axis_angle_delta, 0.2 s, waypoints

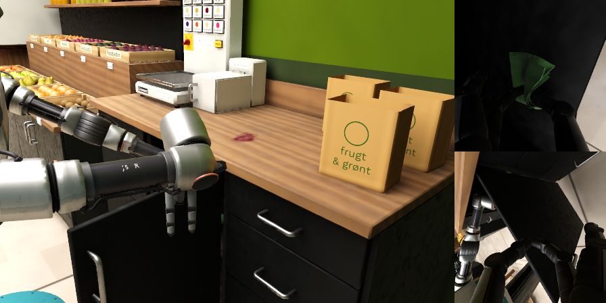R 459 -464 887, 15 59 -79, -20 -77 -61, 0, tips 0 -7 144, 23 91 138, 0 7 146, -23 94 137. L 753 -19 533, 57 10 -81, -80 -15 -58, 0, tips 0 5 145, 23 -77 145, 0 -13 147, -23 -77 145. Base. Camera 185 -1174 1264, 47 82 -34, 87 -49 2

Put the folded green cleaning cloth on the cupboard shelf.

right position: 0.0 0.0 0.0; thumb: 0.0 0.2 -0.1; index: 0.0 0.0 0.0; middle: 0.0 -0.4 -0.2; ring: 0.0 0.2 -0.2
left position: -0.8 -0.4 -0.4; rotation: -0.12 0.97 0.23 2.2; gripper: 0.0; thumb: 0.0 -0.9 -0.4; index: 0.0 -0.1 0.0; middle: 0.0 1.8 -0.7; ring: 0.0 0.0 0.0
